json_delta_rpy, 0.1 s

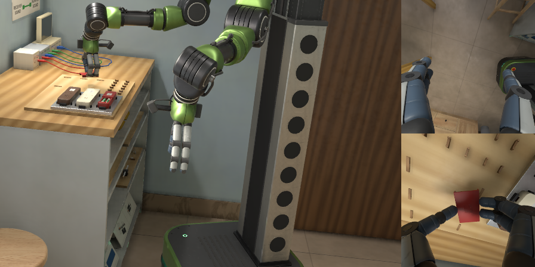R 526 -292 860, 0 2 -100, -14 99 2, 35, tips 0 -26 129, 12 26 130, -12 26 130. L 440 591 897, 10 7 -99, -16 -98 -9, 126, tips 0 75 145, 12 -74 147, -12 -74 147. Base. Camera 817 1838 1413, -31 -89 -33, -95 30 10

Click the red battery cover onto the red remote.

{"right": {"position": {"x": -2.2, "y": 22.8, "z": 1.7}, "rotation": {"roll": 0.1, "pitch": 0.0, "yaw": 5.9}, "grip": 0.25}}
